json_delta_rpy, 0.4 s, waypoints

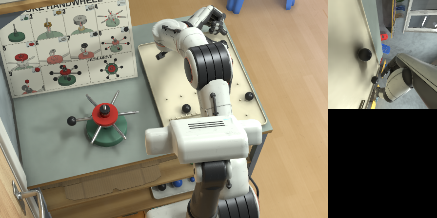R 719 -252 945, -25 -78 -57, 95 -31 0, 24, tips 21 35 176, 21 99 178, 9 62 105, -14 57 94, -30 56 84. Base. Camera -352 344 2333, 51 -19 -84, -30 -95 3

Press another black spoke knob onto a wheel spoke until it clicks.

{"arm": {"position": {"x": -0.4, "y": 2.1, "z": -21.0}, "grip": 0.17, "thumb": {"thumb_x": 0.1, "thumb_y": 0.0, "thumb_z": 0.0}, "index": {"index_x": -0.2, "index_y": -0.7, "index_z": -0.1}, "middle": {"middle_x": -0.1, "middle_y": 0.2, "middle_z": 0.3}, "ring": {"ring_x": -0.1, "ring_y": -0.1, "ring_z": -0.1}, "little": {"little_x": 0.3, "little_y": 0.1, "little_z": -0.6}}, "base": {"forward": 0.0, "left": -0.1, "turn_left": 0.0}}
